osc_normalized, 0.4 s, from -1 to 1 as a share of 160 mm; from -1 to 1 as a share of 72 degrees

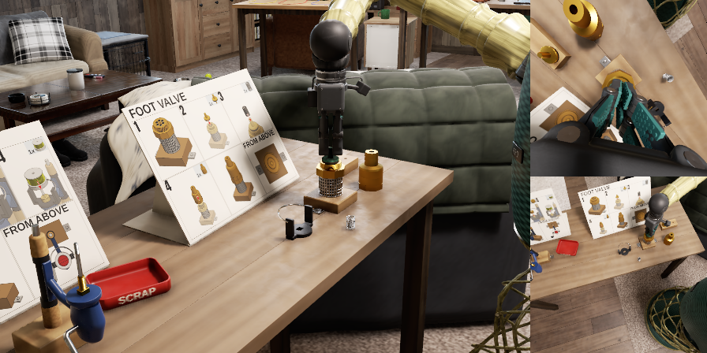R 561 -118 936, 0 0 -100, 1 100 0, 4. Base. Camera 595 1180 1382, 8 -93 -37, -100 -7 -3

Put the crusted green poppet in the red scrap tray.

[0.045, 0.044, 0.205, -0.001, -0.004, 0.000, 0.99, 0.000, 0.000, 0.000]
